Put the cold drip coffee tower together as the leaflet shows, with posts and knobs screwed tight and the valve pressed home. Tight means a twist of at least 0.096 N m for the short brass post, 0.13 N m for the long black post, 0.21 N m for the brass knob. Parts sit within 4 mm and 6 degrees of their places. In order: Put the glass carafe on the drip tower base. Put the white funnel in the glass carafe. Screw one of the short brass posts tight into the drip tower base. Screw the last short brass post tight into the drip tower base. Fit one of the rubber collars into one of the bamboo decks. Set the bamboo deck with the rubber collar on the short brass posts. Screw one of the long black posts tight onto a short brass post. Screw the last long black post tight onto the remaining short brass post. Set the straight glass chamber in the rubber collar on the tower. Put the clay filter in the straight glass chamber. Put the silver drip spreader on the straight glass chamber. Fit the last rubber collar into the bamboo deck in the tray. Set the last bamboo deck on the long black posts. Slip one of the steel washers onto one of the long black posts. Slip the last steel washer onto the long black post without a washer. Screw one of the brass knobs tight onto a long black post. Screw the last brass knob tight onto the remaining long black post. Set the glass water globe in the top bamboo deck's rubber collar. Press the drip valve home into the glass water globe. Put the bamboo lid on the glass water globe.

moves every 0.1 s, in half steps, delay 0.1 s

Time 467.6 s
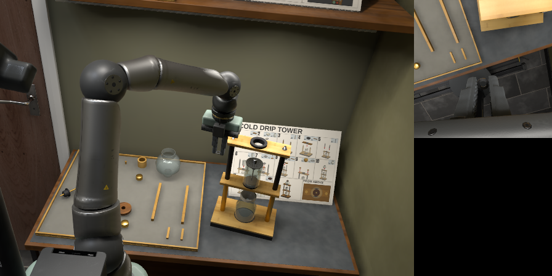C535 R527684498500600500596500471014e455604447

R531494556500506500500
R531496554500506500500
R531498556502506499500
R531500554502506499500
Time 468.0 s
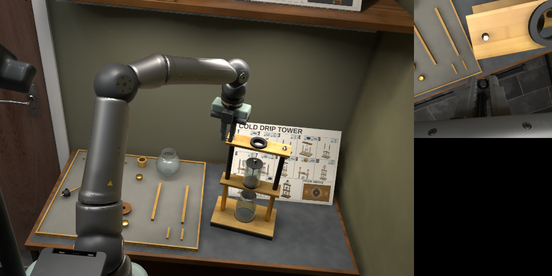C535 R534681510500600499594500465014e460612459

R526498543
R518498530500504500500
R508500516
hold
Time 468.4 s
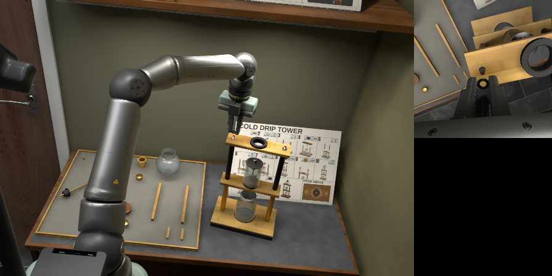C535 R539681520500600499593500462014e466619467

hold
R500500500
hold
R500502500
R500506500
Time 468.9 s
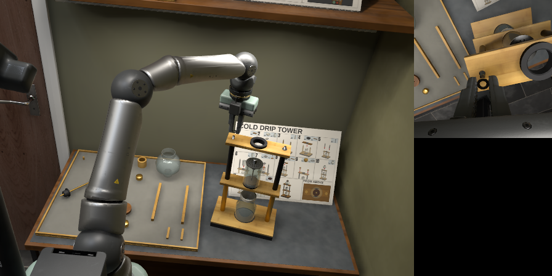C535 R540681520500600499592500462014e466619467

R500510500
R500512500
R500512500
R500512500
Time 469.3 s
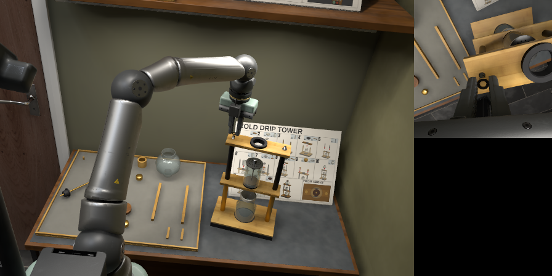C535 R540684520500600499592500462014e466619468

R500510500
R500508500
hold
hold
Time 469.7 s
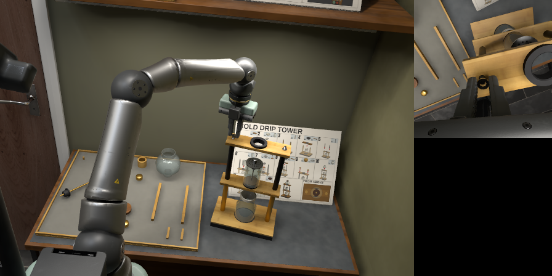C535 R540686520500600499592500462014e466620468

hold
hold
hold
R500498500
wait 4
R500502500
R500504500
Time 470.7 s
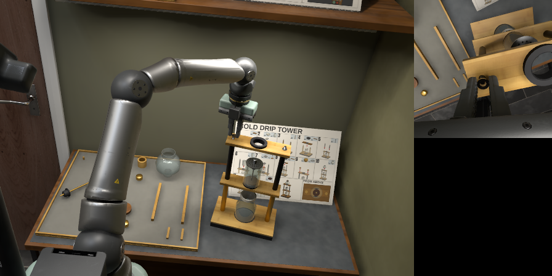C535 R540685520500600499592500462014e466620468

R500506500
R500506500
Re495504505
hold
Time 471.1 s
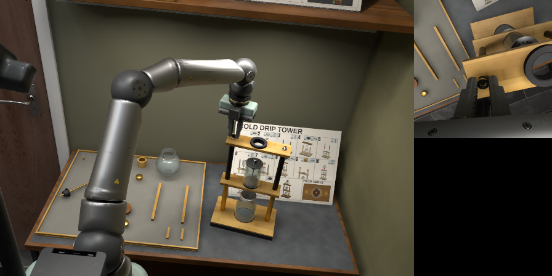C535 R540686520500600499592500462014e466620468

hold
hold
hold
R500502500
R500504500
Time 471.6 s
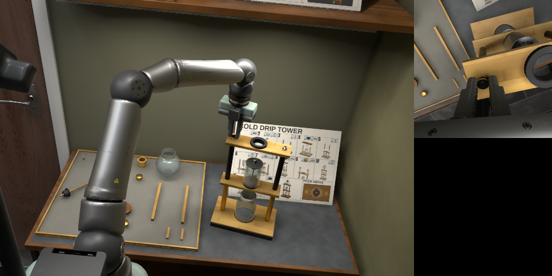C535 R540686520500600499592500462014e466620469

R500506500
R500506500
R500504500
R500502500
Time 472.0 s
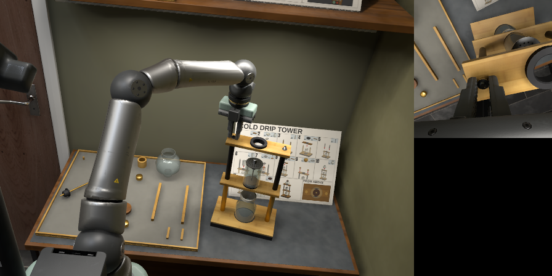C535 R540687520500600499592500462014e466621469

hold
hold
R500502500
hold
R500502500
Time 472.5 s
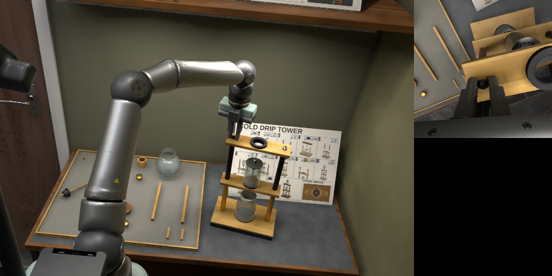C535 R540688520500600499592500462014e466621469

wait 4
R500502500
hold
hold
hold
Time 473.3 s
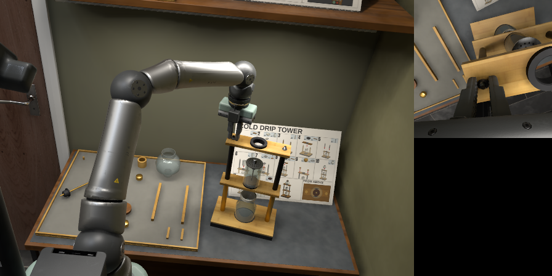C535 R540688520500600499592500462014e466621469

hold
R500502500
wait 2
R500500500500500500515
R500500500500500500511
hold
R500498500
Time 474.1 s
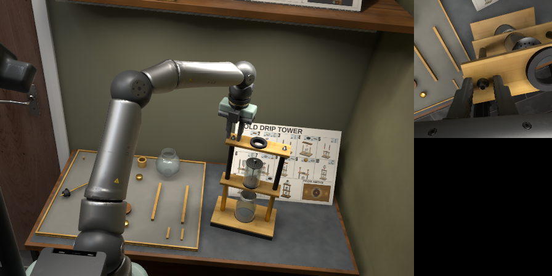C535 R540688520500600499592500462025e466621469

hold
hold
hold
R500494500
R500486500
